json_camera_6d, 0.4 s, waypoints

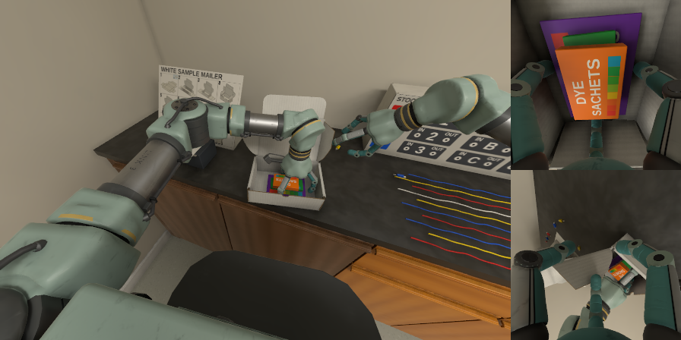R 281 -89 535, -42 19 89, -26 91 -32, 63, tips 0 -40 147, 35 20 147, -34 20 146. L 126 59 598, 1 70 72, -31 -68 67, 114, tips 0 64 146, 58 -34 146, -57 -31 147. Base. Head 13 46. Camera 488, 0 -70 -72
{"right": {"position": [0.281, -0.089, 0.535], "rotation": [0.868, 0.362, 0.339, -0.258, 0.913, -0.317], "gripper": 0.063, "thumb": [0.000, -0.040, 0.147], "index": [0.035, 0.020, 0.147], "middle": [-0.034, 0.020, 0.146]}, "left": {"position": [0.126, 0.059, 0.598], "rotation": [-0.951, 0.227, -0.211, -0.310, -0.679, 0.665], "gripper": 0.114, "thumb": [0.000, 0.064, 0.146], "index": [0.058, -0.034, 0.146], "middle": [-0.057, -0.031, 0.147]}, "base": [0.000, 0.000, 0.000], "head": [0.219, 0.799]}

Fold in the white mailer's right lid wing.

{"right": {"position": [0.262, -0.094, 0.546], "rotation": [0.770, 0.240, 0.592, -0.032, 0.940, -0.340], "gripper": 0.068, "thumb": [0.000, -0.040, 0.147], "index": [0.035, 0.019, 0.147], "middle": [-0.042, 0.023, 0.147]}, "left": {"position": [0.127, 0.063, 0.602], "rotation": [-0.952, 0.223, -0.212, -0.308, -0.684, 0.661], "gripper": 0.084, "thumb": [0.000, 0.050, 0.147], "index": [0.042, -0.024, 0.148], "middle": [-0.038, -0.022, 0.147]}, "base": [0.000, 0.000, 0.000], "head": [0.218, 0.799]}
